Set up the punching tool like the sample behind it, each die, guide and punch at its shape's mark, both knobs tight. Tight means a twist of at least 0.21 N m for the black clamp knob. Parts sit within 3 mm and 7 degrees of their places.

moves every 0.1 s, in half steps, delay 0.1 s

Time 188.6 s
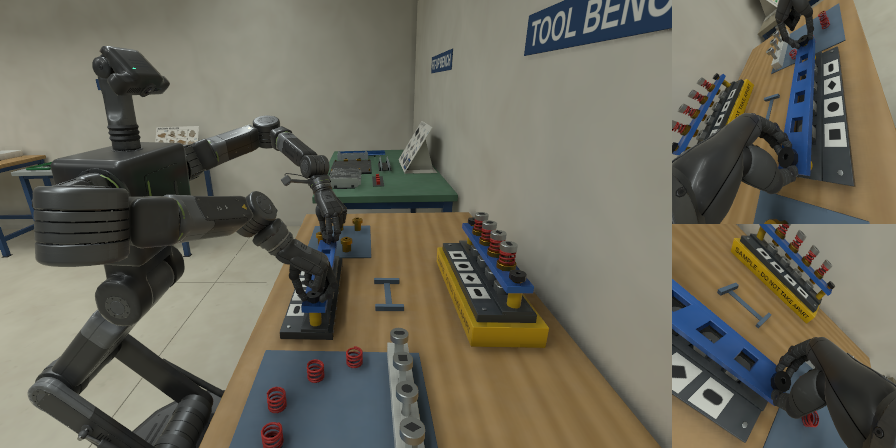C521 R483606424501600500600499497023t515528624i525567625m506566624r489543555l478542551e423538356 L490606504501600500460500592023t516473624i523433625m506435625r490458556l478458551e438538587

R498498500500562500500i497488496 L496498499500562500500
R498498500500536500500 L494498499500536500500t498476491
L494498497500514500500
hold
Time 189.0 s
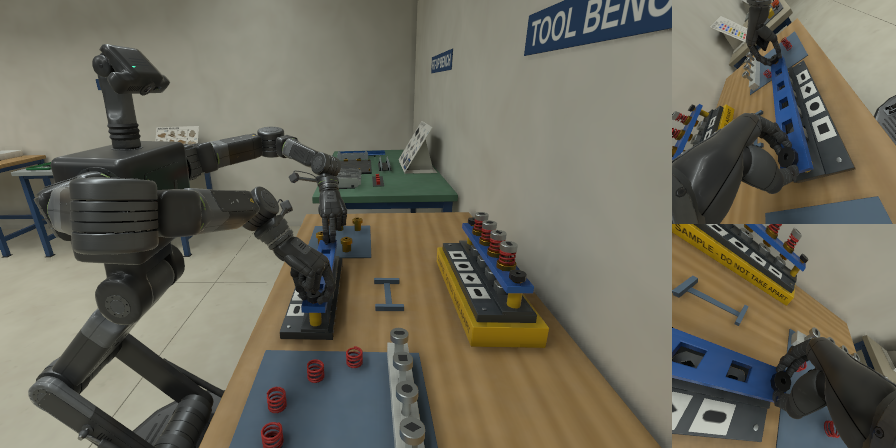C521 R483606424501600500595499470023t513528624i524566624m506566624r489543555l478542551e428537361 L490606504500600499487501599023t518472624i523433625m505436625r490458556l478458551e440545586

hold
R498498498500538500500t509523492i498489497 L494498499502540500500t496476492
R498498498500572500500e547496552 L494498499502572500500
R498498500500562500500 L496498499500562500500
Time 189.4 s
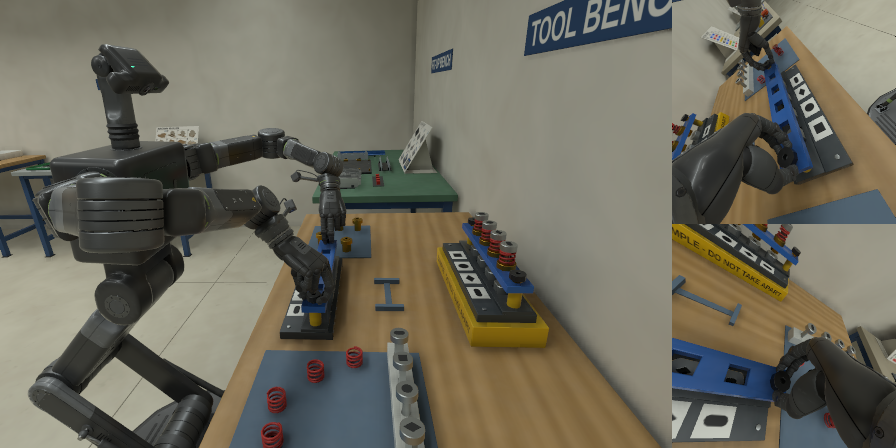C521 R483606424501600500586500449023t513528624i524566625m506566624r489543555l478542551e432537365 L490606505501600499509501600022t518472624i524434625m505435625r490458556l478458551e443548583

hold
L494498499502508500500t493476492
Rt512523492i497488497m500490497
L496498499
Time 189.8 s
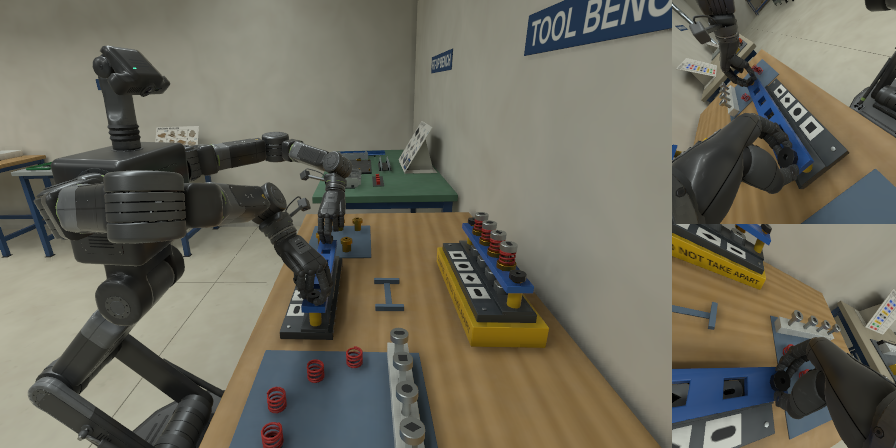C521 R483606424501600500580500439022t511529623i524567625m506565624r489543555l478542551e434537368 L490606504501600499521501598022t518472624i524434625m505436625r490458556l478458551e444549582

hold
R498498500500502500500t513523492 L496498499502522500500t492477491
L496498501502560500500
L496498499502570500500e539506446
